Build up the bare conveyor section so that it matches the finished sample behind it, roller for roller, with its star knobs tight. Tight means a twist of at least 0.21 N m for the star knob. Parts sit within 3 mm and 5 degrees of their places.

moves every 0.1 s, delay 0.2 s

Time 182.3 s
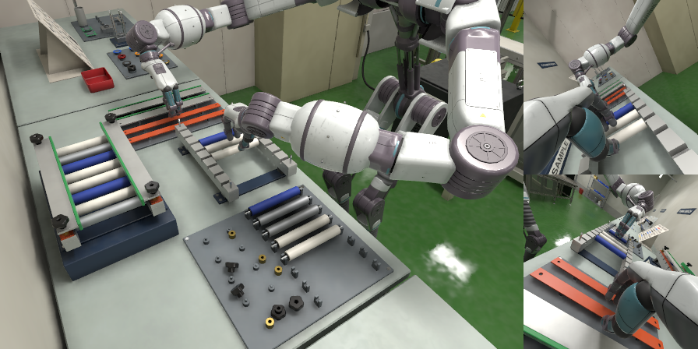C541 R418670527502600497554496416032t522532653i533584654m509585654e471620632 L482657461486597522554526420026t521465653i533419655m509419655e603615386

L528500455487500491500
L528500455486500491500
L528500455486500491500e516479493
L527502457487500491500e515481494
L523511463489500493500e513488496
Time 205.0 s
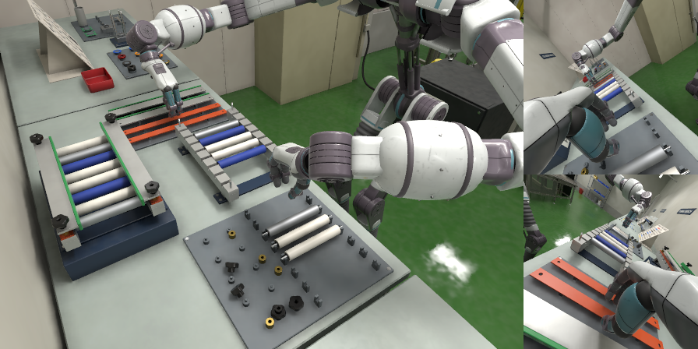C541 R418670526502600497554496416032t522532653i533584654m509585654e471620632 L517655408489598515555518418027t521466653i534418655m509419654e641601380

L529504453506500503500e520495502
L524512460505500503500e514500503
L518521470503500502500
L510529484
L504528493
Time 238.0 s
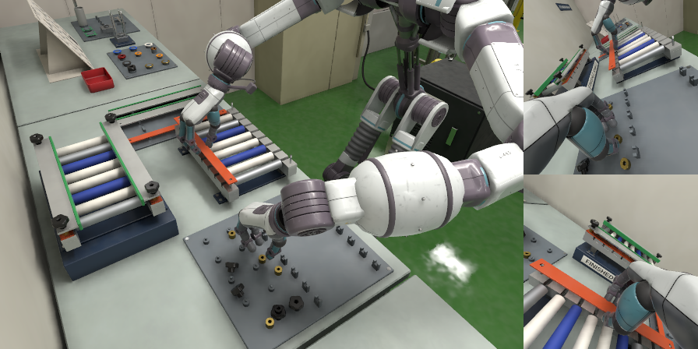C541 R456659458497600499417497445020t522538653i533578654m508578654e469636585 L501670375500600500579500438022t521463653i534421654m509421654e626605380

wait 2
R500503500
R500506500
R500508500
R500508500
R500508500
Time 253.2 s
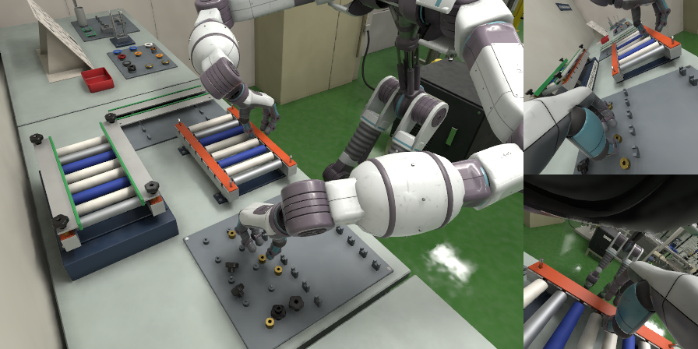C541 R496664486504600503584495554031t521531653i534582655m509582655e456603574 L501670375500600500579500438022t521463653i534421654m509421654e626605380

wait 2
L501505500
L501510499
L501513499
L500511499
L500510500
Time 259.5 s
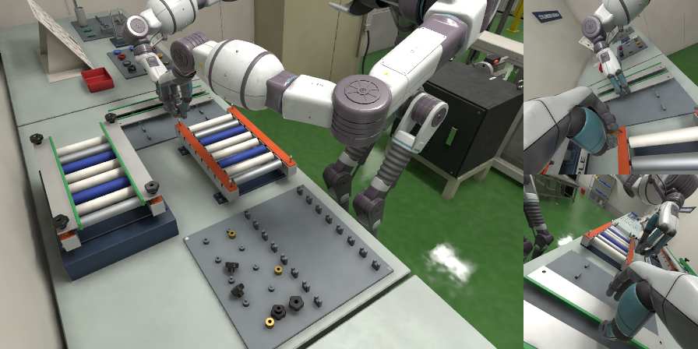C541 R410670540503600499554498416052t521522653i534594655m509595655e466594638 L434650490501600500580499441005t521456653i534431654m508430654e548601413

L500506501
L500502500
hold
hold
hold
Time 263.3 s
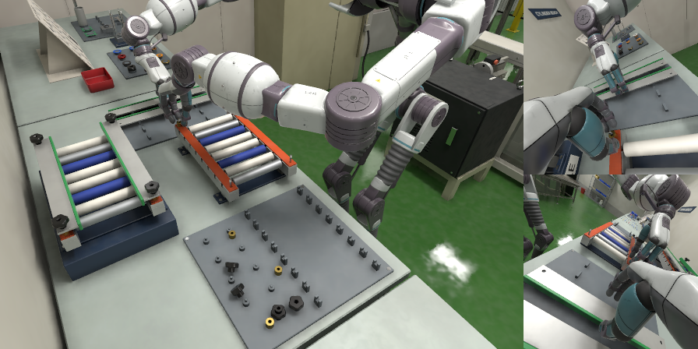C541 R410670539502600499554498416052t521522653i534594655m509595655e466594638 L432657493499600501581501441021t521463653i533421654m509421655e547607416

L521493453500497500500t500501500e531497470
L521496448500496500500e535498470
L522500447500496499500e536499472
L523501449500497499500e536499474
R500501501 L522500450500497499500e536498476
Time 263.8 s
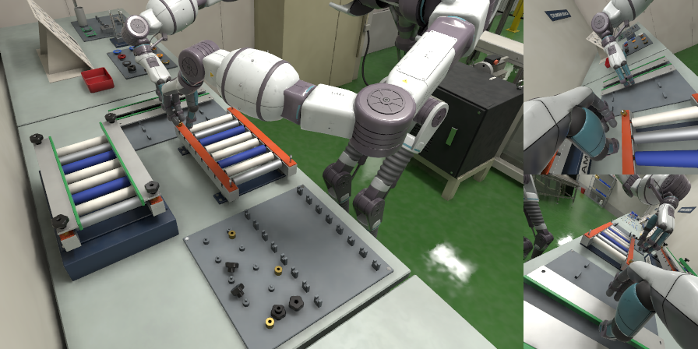C541 R410670539502600499554498416052t521522653i534594655m509595655e466594638 L441650473498600501584502445022t521463653i533421654m509421655e558602404

L522500449500496499500e536498478
L522500448500496499500e536498479
L523500449500497499500e536497481
L522501449500497499500e535497483
L522500449500496499500e535496485
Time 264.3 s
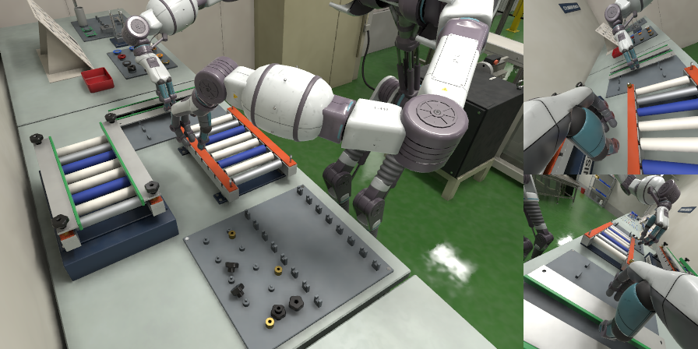C541 R410670539502600499554498416052t521522653i534594655m509595655e466594638 L453650447499600500587501450022t521464653i533421654m509421655e577601392

L522501449500496499500e534497486
L522500449500496500500e533497487
L523501448500497500500e532497489
L523500448500497499500e531496491
L522499449500496499500e529495492
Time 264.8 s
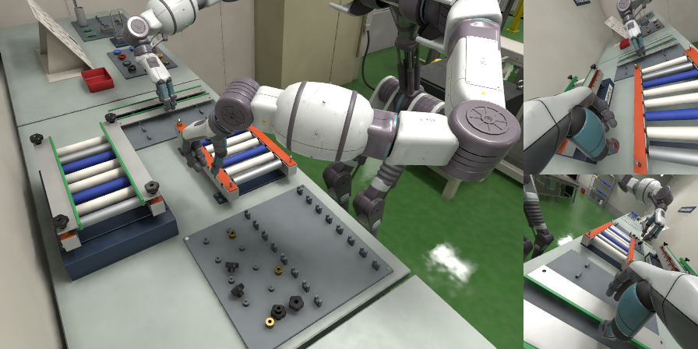C541 R410670539502600499554498416052t521522653i534594655m509595655e466594638 L466651421499600501590501456022t521464653i533421654m509421655e596600384

L522501450500496499500e528497493
L522501449500496500500e527497494
L522499449500497500500e525496495
L522500449500497500500e523496496
L523501449499496499500e521497497
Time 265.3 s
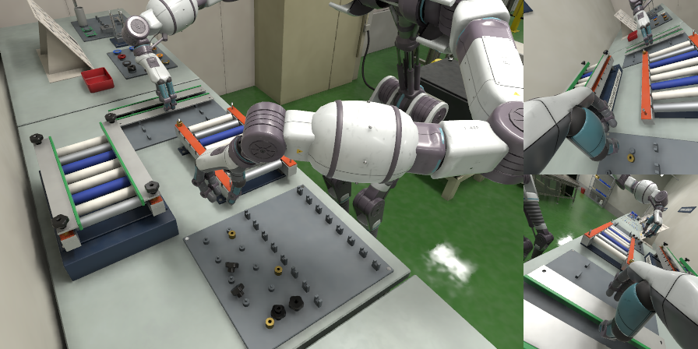C541 R410670539502600499554498416052t521522653i534594655m509595655e466594638 L478650394499600501592501462022t521464653i533421654m509421655e611598380

L522500448499496499500e519496497
R500500500 L522501449500496499500e517497498
L522501449500496500500e515497498
L522499449500497500500e513496499
L523501449499497500500
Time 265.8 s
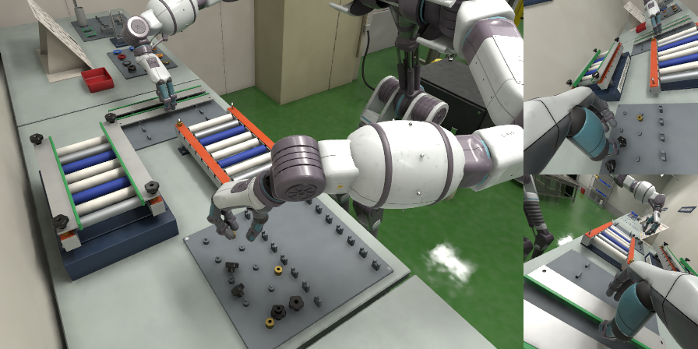C541 R410670539502600499554498416052t521522653i534594655m509595655e466594638 L490651368500600501595500468022t521464653i533421654m509421655e622597379

L522501450499496500500
L521506451500496499500
L520513454500497499500
L514526468e499506501
L507535482499499500500e499509502
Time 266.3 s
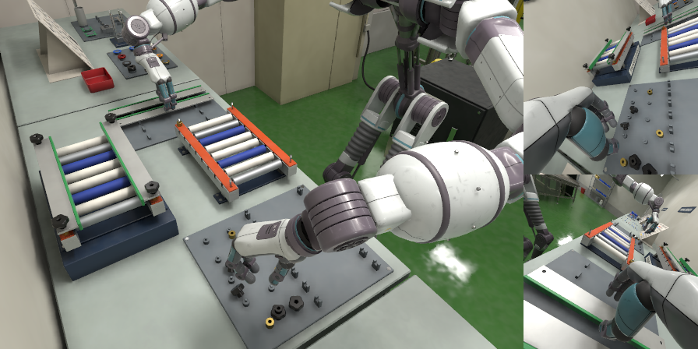C541 R410670539502600499554498416052t521522653i534594655m509595655e466594638 L503652342500600501597500474022t521464653i533421654m509421655e627596379

L502536494e498511502
L500529499499499500500
L500521501
L500514501
L500507500
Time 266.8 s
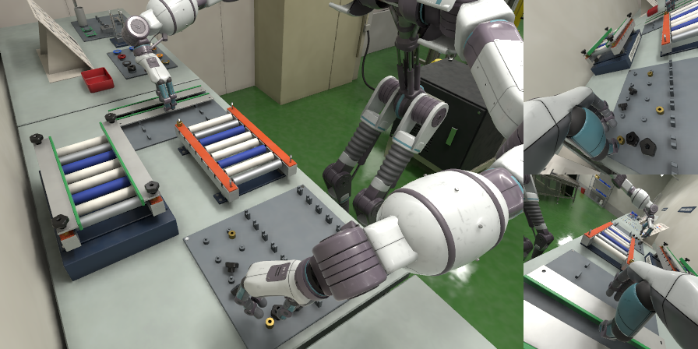C541 R410670539502600499554498416052t521522653i534594655m509595655e466594638 L506667335500600500597500476022t521464653i533421654m509421655e626601379

hold
hold
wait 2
L500506500
L500511500
L500513501501500500500
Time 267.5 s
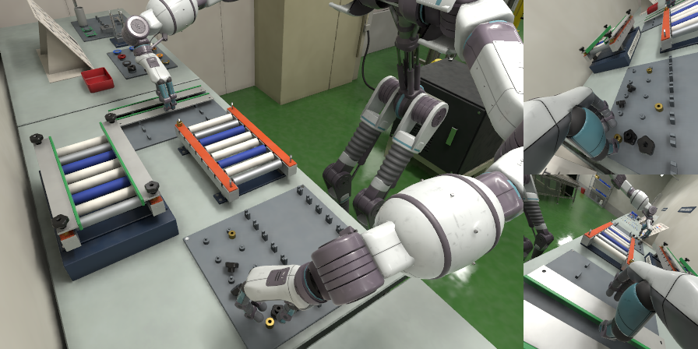C541 R410670539502600499554498416052t521522653i534594655m509595655e466594638 L506670335500600500597500476022t521464653i533421654m509421655e626602380

L500511500
L500510500
L500509500
L500508500
L500507500
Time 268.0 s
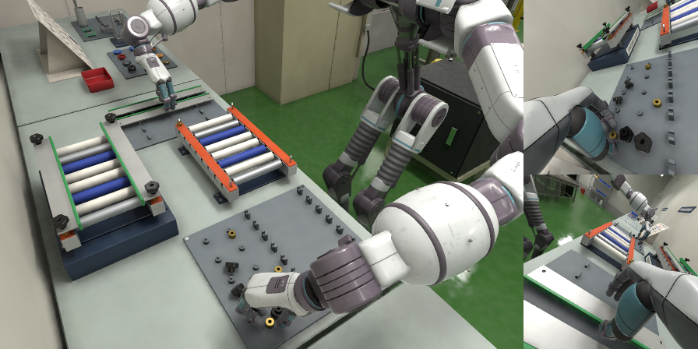C541 R410670539502600499554498416052t521522653i534594655m509595655e466594638 L506676335500600501597500476022t521464653i533421654m509421655e625605380

L500505500
hold
Lt500499501m500502500
Lt500495501i500503501m500505500
Lt500495500m500506500
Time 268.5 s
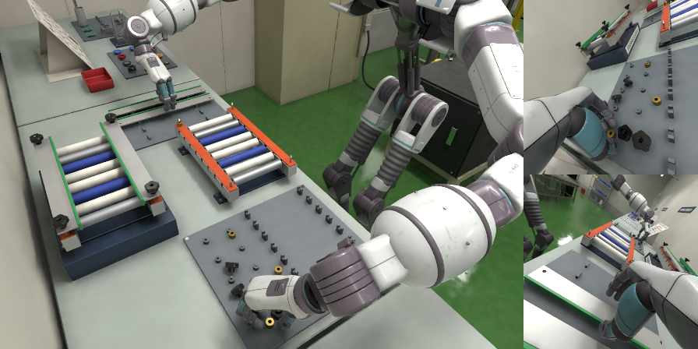C541 R410670540502600499554498416052t521522653i534594655m509595655e466594638 L506678335500600500597500476022t521464653i533421654m509421655e624606381

Lt500493499i500504500m500506500
Lt500492499i500506500m500506500
Li500506500m500506500
Lt500496500i500506500m500503500
Lt500499499i500507499m500500499
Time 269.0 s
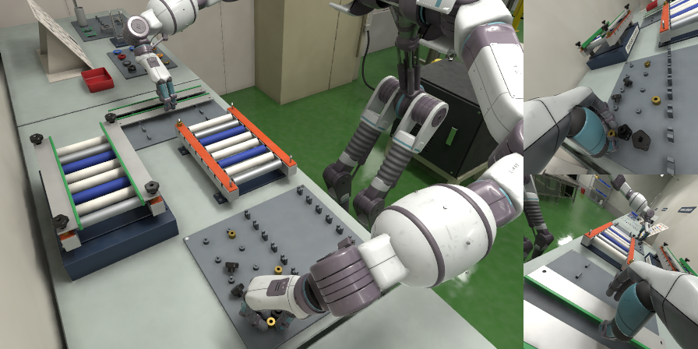C541 R410670540502600499554498416052t521522653i534594655m509595655e466594638 L506677335500600500597500476012t521459654i534426655m509429655e624606381

Lt501493498i500503499m499503498
Lt501486496i499504498m499507497
Lt502479493i498506497m499509496
Lt502479493i498507497m499509496
Lt502480494
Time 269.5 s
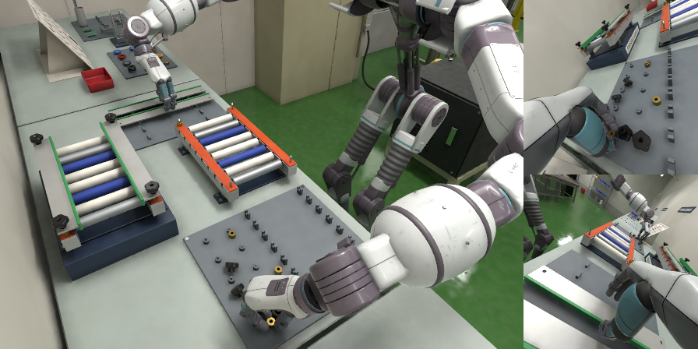C541 R410670540502600499554498416052t521522653i534594655m509595655e466594638 L506677335500600500597500476007t521459654i534431655m509431654e624606381

Li498508497
hold
hold
L500497501
L500489500
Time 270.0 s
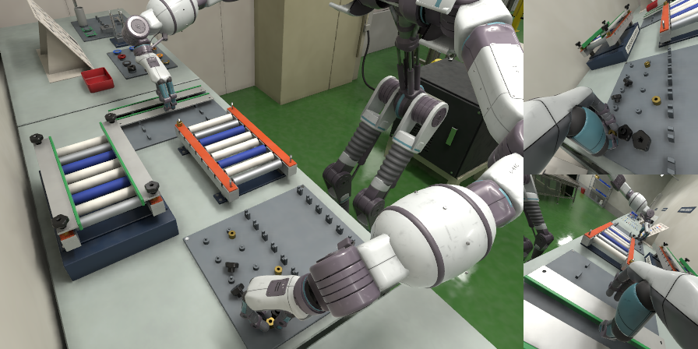C541 R410670540502600499554498416052t521522653i534594655m509595655e466594638 L506678335500600500597500476005t521457653i533430655m508432654e624606381

L499476500e504488497
L500466500e505483496
L500455501e506481496
L501451504e506481496
L497456519
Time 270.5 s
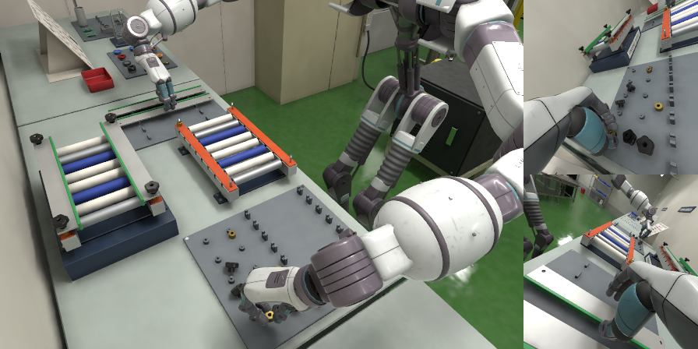C541 R410670539502600499554498416052t521522653i534594655m509595655e466594638 L505669335500600500597500476005t521456653i533430655m508432654e626602380

L495467534
L493484547500501500500
L492493552
L492500555e508497499
L491500555
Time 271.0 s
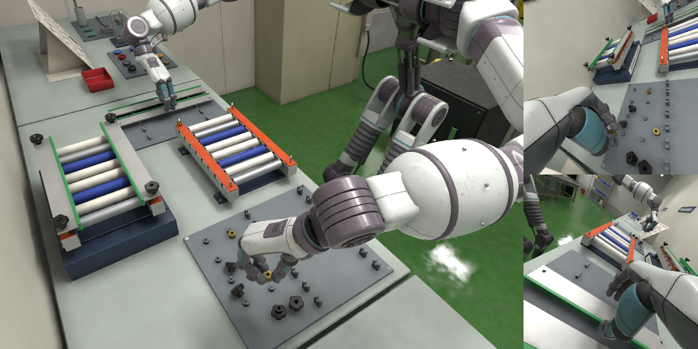C541 R410670539502600499554498416052t521522653i534594655m509595655e466594638 L503650348500600500597500475005t521456653i533430655m508432654e631595378

L491500555t501482494i498509497
L492500555
L492500555
L492500555e493499500
L491500555
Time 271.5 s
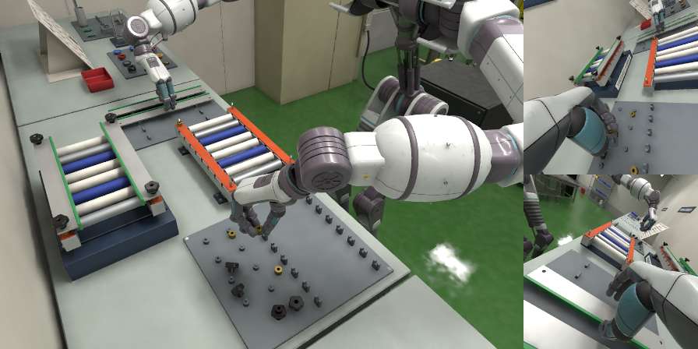C541 R410670539502600499554498416052t521522653i534594655m509595655e466594638 L498650376500600500597500475005t521456653i533430655m508432654e634595378

L491499555500501500500
L491501556
L492500556
L492500555e480503502
L492500555501501500500e477503502
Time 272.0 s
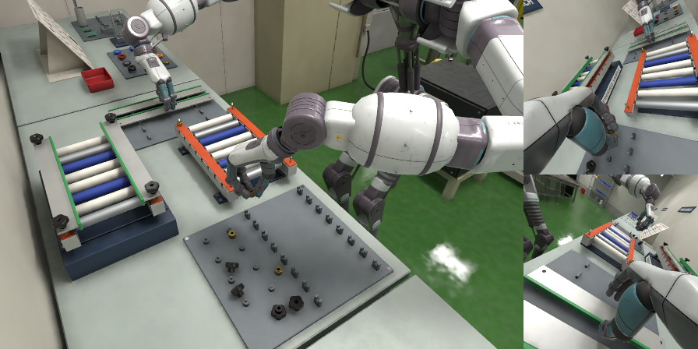C541 R410670539502600499554498416052t521522653i534594655m509595655e466594638 L493650405500600500597500474005t521456653i533430655m508432654e628596378

L491499555t500482494m500508497e474505503
L491501555e472508504
L490498555e469507506
L492500556e467508508
L492499556e465509509
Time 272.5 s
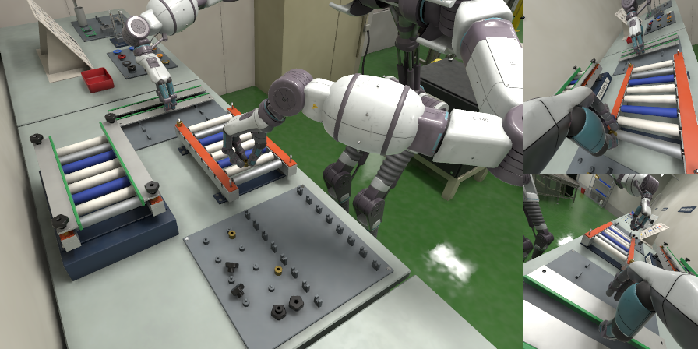C541 R410670539502600499554498416052t521522653i534594655m509595655e466594638 L488650433500600501596500473005t521456653i533430655m509431655e616599380

L492500555e463510511
L491500555e461510513
L491499556e459509516
L491500556e458510518
L492500555500501501500e457510521
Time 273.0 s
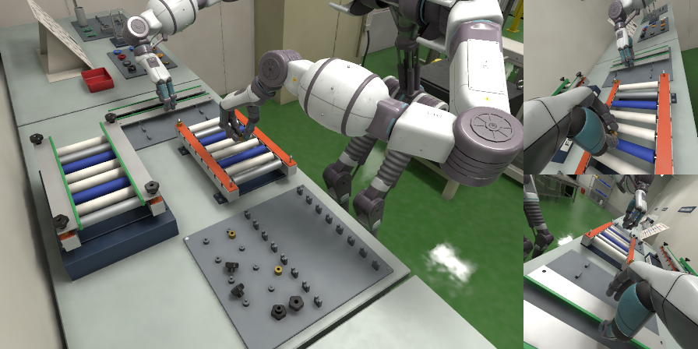C541 R410670539502600499554498416052t521522653i534594655m509595655e466594638 L483650462500600501596500473005t521456653i533430655m509431655e597603384

L492500555e457509522
L492499555
L491499555
L491500555
L492500551e460505530
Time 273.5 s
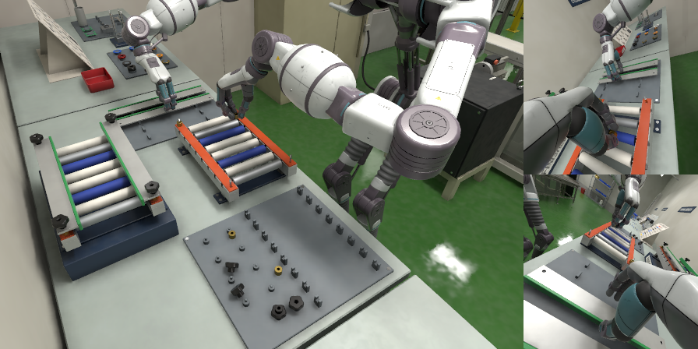C541 R410670539502600499554498416052t521522653i534594655m509595655e466594638 L478650491500600501596500473005t521456653i533430655m509431655e575608395

L494500545e465502528
L495501536
L496504529500501500500
L497506517
L499507507
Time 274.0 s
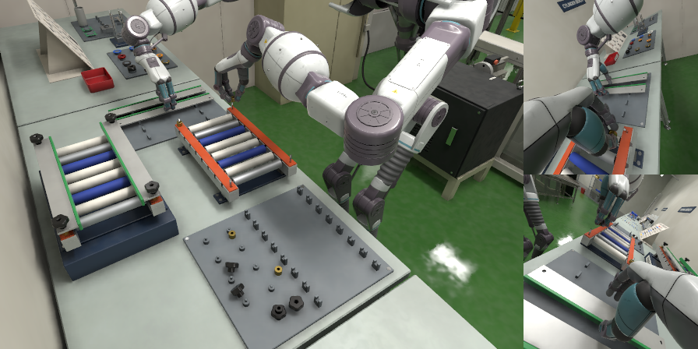C541 R410670540502600499554498416052t521522653i534594655m509595655e466594638 L473650515500600501596500472005t521456653i533430655m509431655e556611409

L500506501
hold
hold
hold
hold
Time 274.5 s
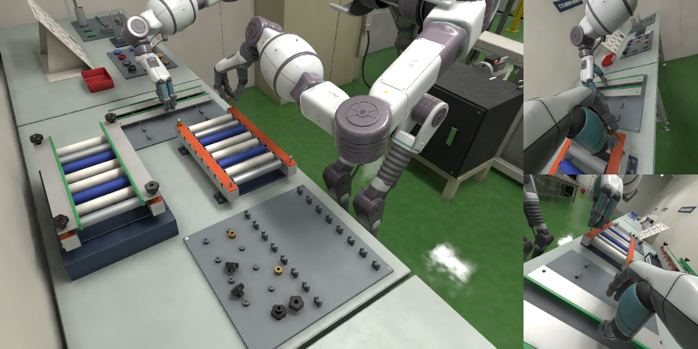C541 R410670539502600499554498416052t521522653i534594655m509595655e466594638 L472653520500600501596500472005t521456653i533430655m509431655e553614412

L499502500
L499504501
L499506501
L499506500
L499506500
L500506500
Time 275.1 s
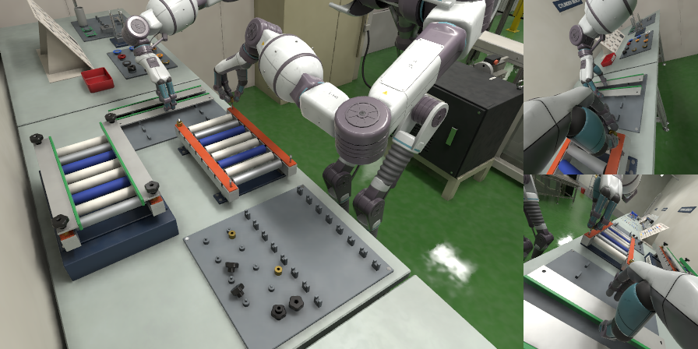C541 R410670539502600499554498416052t521522653i534594655m509595655e466594638 L472654520500600501596500472005t521456653i533430655m509431655e553614413

L501509500
L500511500
L500512500
L500510500
L500506500t500483494i498510496m499510495
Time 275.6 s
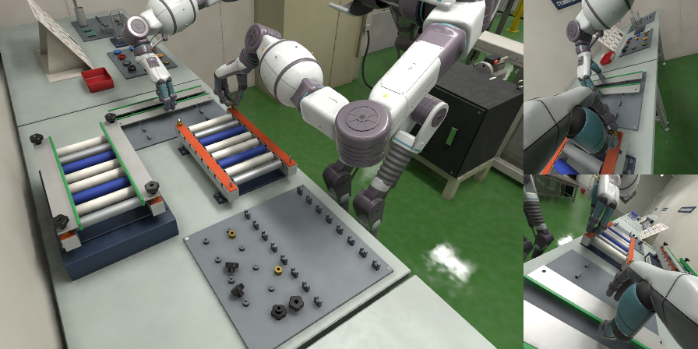C541 R410670539502600499554498416052t521522653i534594655m509595655e466594638 L472659520500600501596500472005t521456653i533430655m509431655e554617413

L500502500
hold
hold
Lt501491498i499504499m500505498
Lt501500500i500499500m500500501
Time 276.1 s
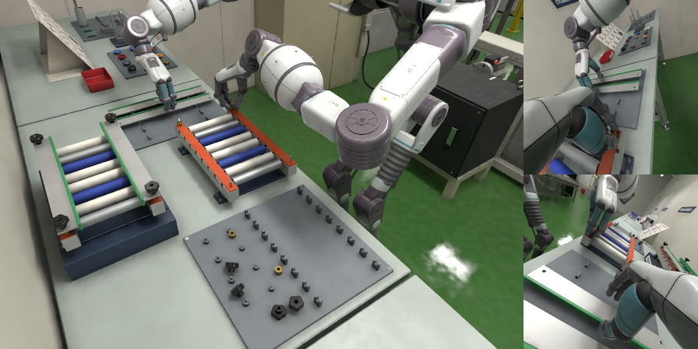C541 R410670539502600499554498416052t521522653i534594655m509595655e466594638 L472661520500600501596500472005t520457653i533431654m508431655e555619413

Lt500501500m500499500
hold
Lt499500499i500500499m500499499
Lt500500499i500499500m500499500
Lt500504500i500494500m500494500
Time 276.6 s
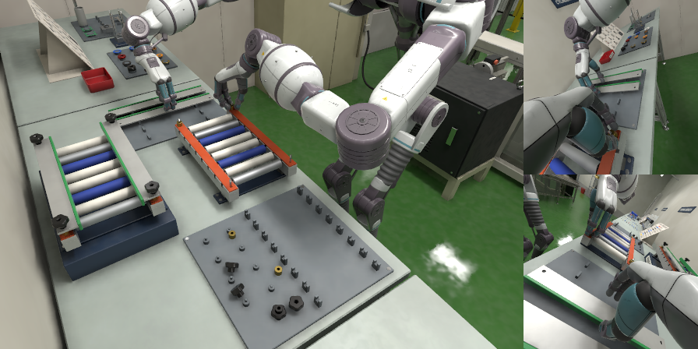C541 R410670539502600499554498416052t521522653i534594655m509595655e466594638 L472661520500600501596500472009t521459654i533429655m508430655e555619413

Lt501507500i500491500m500490499
Lt501505500i500493500
Lt501501500i500497500m500497500
hold
Lt500498500i500501500
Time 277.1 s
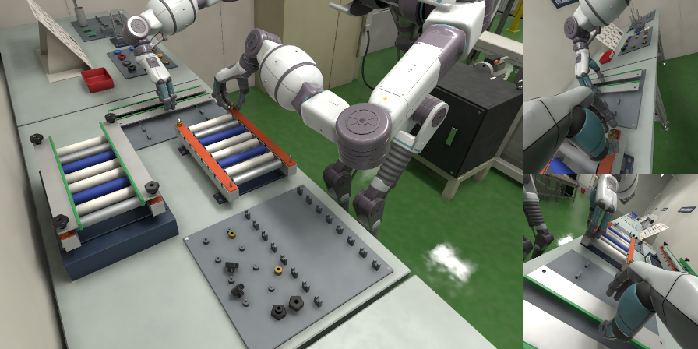C541 R410670539502600499554498416052t521522653i534594655m509595655e466594638 L472661520500600501596500472023t521465653i533421654m508421654e555619413

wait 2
L500485500e496488498
L500471496500499500500i500499500e495481496
L501470480500495500500t500501500e505482487
L503484461500490499500e519490479
L503493448500487500500e529494474
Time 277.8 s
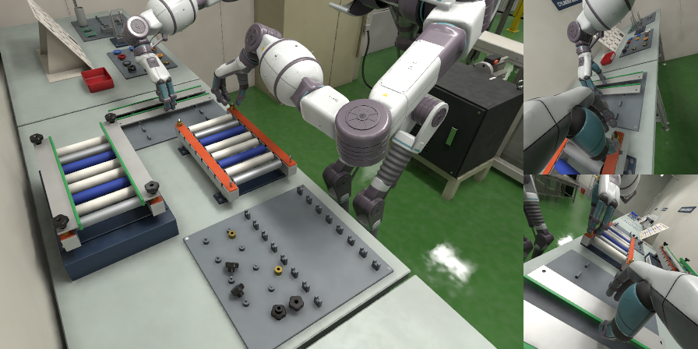C541 R410670539502600499554498416052t521522653i534594655m509595655e466594638 L472655519500600501596500472021t521463653i533421654m508421655e553615413

L503497444500487500500e532495474
L503501444500486499500e533497475
L503501445500486499500e533497477
L502500445500487500500e532495478
L503500445499487500500e532495480
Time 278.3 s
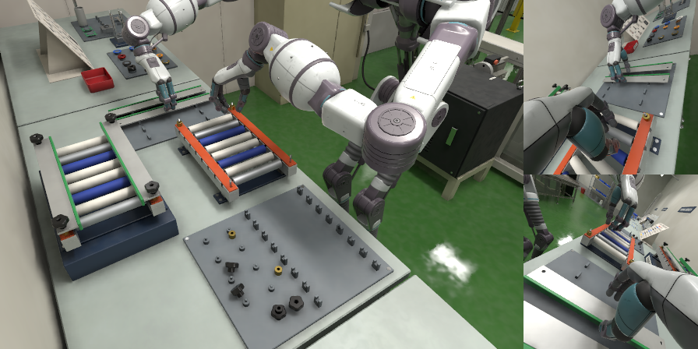C541 R410670539502600499554498416052t521522653i534594655m509595655e466594638 L474651495500600501600500493022t521464653i533421654m508421655e567611400

L503500444499486500500e531495482
L503499444500486500500e530494484
L503502445500486500500e529496485
L502500445499486500500e528495487
L502499445499487500500e526493489
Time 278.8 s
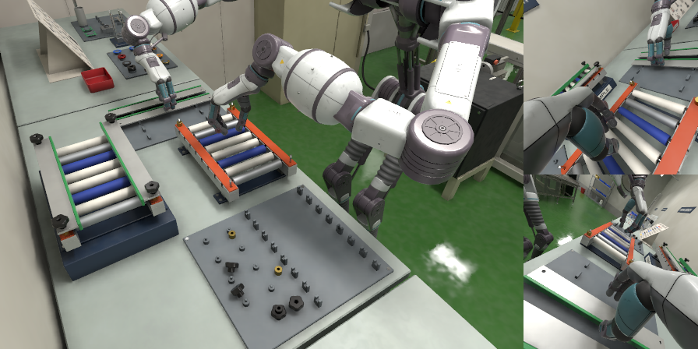C541 R410670539502600499554498416052t521522653i534594655m509595655e466594638 L476651466500600501598499517022t521464653i533420654m508421655e585609391

L503500444499487500500e526494490
L504501445500486500500e524495491
L503499444500486500500e522494492
L502500444499486500500e520494493
L502501445499487500500e518495494
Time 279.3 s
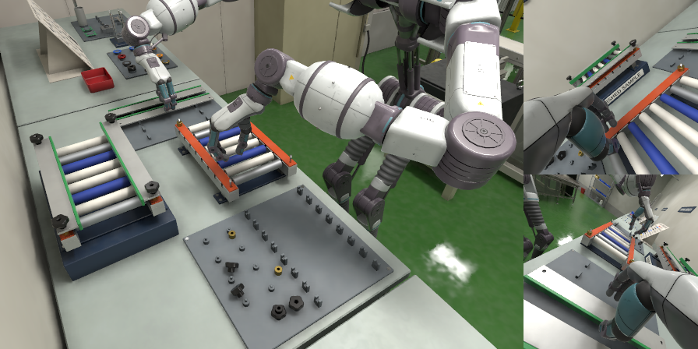C541 R410670539502600499554498416052t521522653i534594655m509595655e466594638 L478651437500600501591499541022t521464653i533420654m508421655e599606385

L503500445499487500500e517495495
L503501445500486500500e515496496
L503505446499486500500e513498497
L503514451499488500500e510502498
L502526466499492500500e508507500
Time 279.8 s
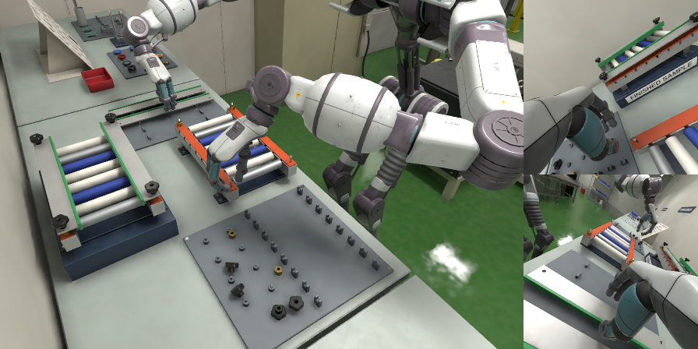C541 R410670539502600499554498416052t521522653i534594655m509595655e466594638 L481651408500600501579499562022t521464653i533420654m508421655e608603382

L500535482500496500500
L500535494
L500530499499499500500
L500521501
L500514502
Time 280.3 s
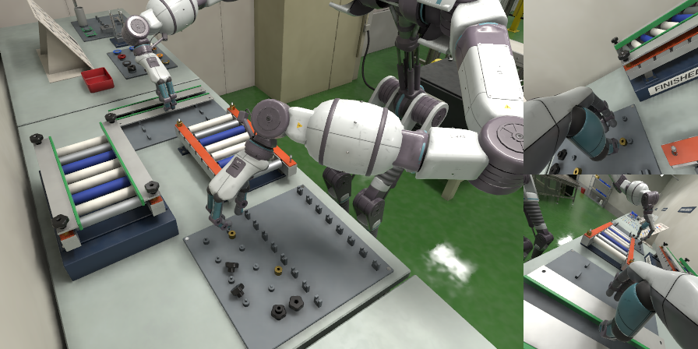C541 R410670539502600499554498416052t521522653i534594655m509595655e466594638 L482664393501600502570498571023t521464653i533420654m508421655e612607382

L500507500
hold
L500501500
hold
hold
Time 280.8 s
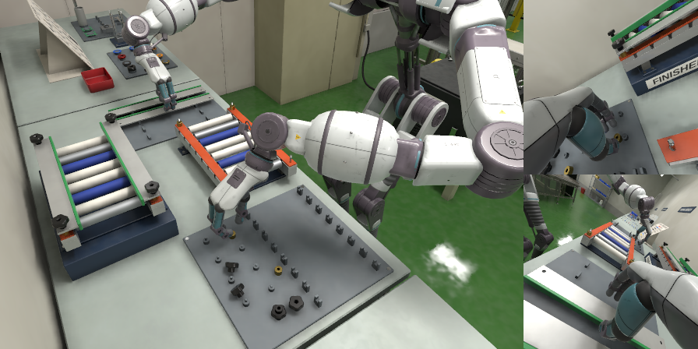C541 R410670539502600499554498416052t521522653i534594655m509595655e466594638 L482670393500600500570499572023t521464653i533420654m508421655e612611383

hold
L500505500
L500510501501501501500
L500513501e501502500
L500511500
L500509500
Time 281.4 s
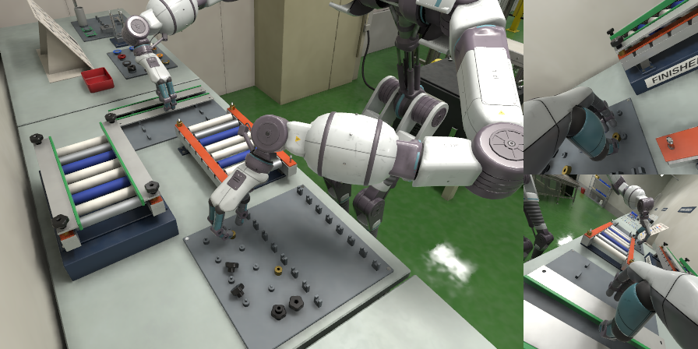C541 R410670539502600499554498416052t521522653i534594655m509595655e466594638 L482673393500600501570499571023t521464653i533420654m508421655e612612384

L500509500
L500508500
L500507500
hold
L500503500
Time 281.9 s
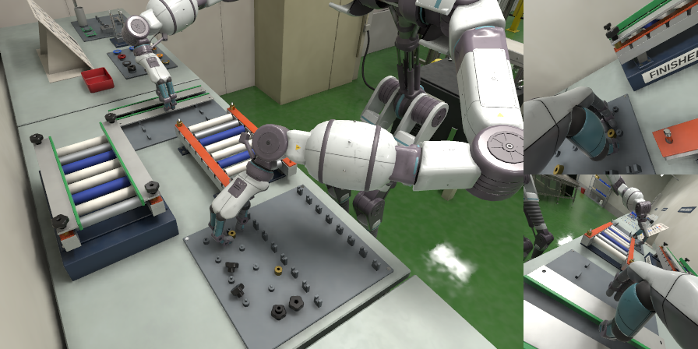C541 R410670539502600499554498416052t521522653i534594655m509595655e466594638 L482678393500600501570499571023t521464653i533420654m508421655e612613384

Lt501500500
Lt501497500i500503500m501503500
Lt500496500i500504500m501505500
Li500504500m500505500
Lt501495500i500504500m500505500
Lt501495500i500504500m500505500
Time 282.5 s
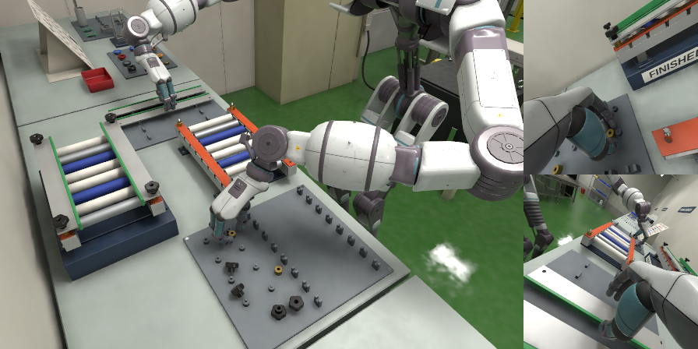C541 R410670539502600499554498416052t521522653i534594655m509595655e466594638 L482678394500600501571499571019t521463653i533423654m509424655e612613384

Lt501494500i500504500m500505500
Lt501493500i500505500m500505500
Lt501497499i500501500m500501499
Lt501491497i499502499m500503498
Lt502485495i499505498m499506497
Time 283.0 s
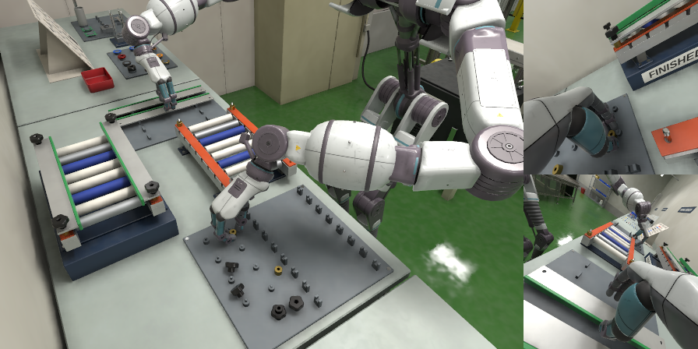C541 R410670540502600499554498416052t521522653i534594655m509595655e466594638 L482678394500600502571499571011t521460654i534428655m509430655e612613384

Lt502481494i499508497m499508496
Lm499508496
Lm499508496
Lt501484495
Li498508497
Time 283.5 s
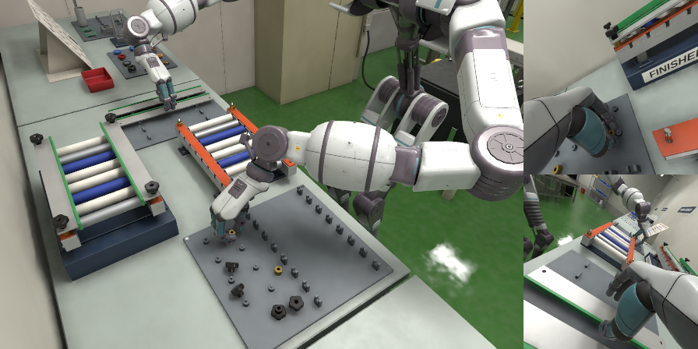C541 R410670539502600499554498416052t521522653i534594655m509595655e466594638 L482678393499600501570499571006t522456653i534429654m509431654e612613384

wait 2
L500496500
L500488500
L499476500
L500467500
L501457500e499481495
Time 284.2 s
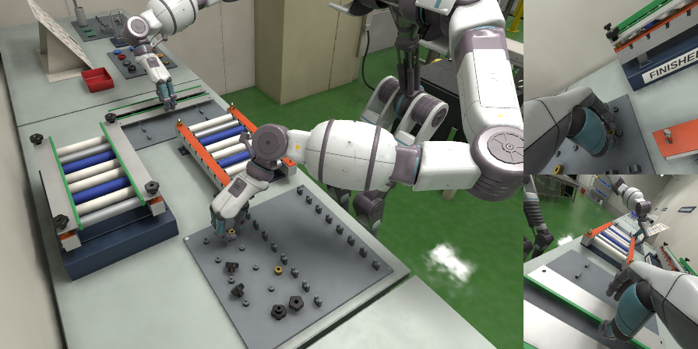C541 R410670539502600499554498416052t521522653i534594655m509595655e466594638 L482676393500600501570499571005t521456653i533429654m508432654e612613384

L502452502500501499500e500477494
L506454509500507499500e505478494
L512466516500512499500e513484494
L516481521500516500500e520489494
L518492524501519500500
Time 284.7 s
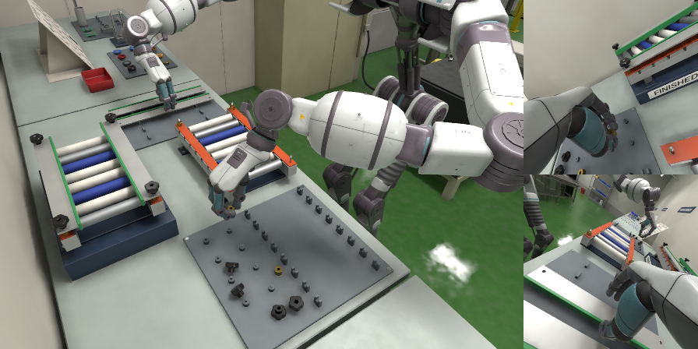C541 R410670539502600499554498416052t521522653i534594655m509595655e466594638 L483655395500600501573500568005t521456653i533429654m508432654e613604381

L519500526501520499500t500485495
L519501526501520500500
L519502526501520500500
L519501525501520500500
L519500525501520500500
